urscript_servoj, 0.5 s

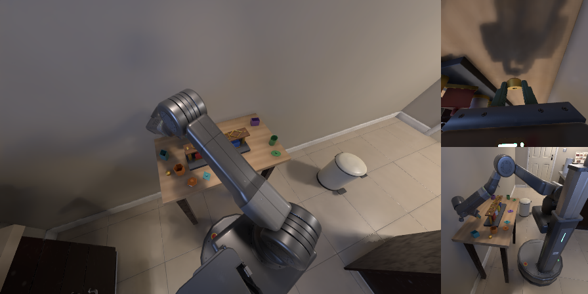R joints -103 70 51 -25 81 -44, 76 630 862, 49 -23 -84, 41 91 -1, 31. Torso joints 485. Base. Head 54 52. Camera -128 65 1519, 36 49 -79, 81 -58 0
servoj([-1.7909, 1.2239, 0.8957, -0.4431, 1.4151, -0.7694])
rq_move(184)
set_torso([0.485])
set_base([0.000, 0.000, 0.0000])
set_head([0.9505, 0.9148])

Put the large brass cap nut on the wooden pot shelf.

servoj([-1.6718, 1.0867, 1.0374, -0.0905, 1.0896, -1.0381])
rq_move(254)
set_base([0.000, 0.000, -0.0005])
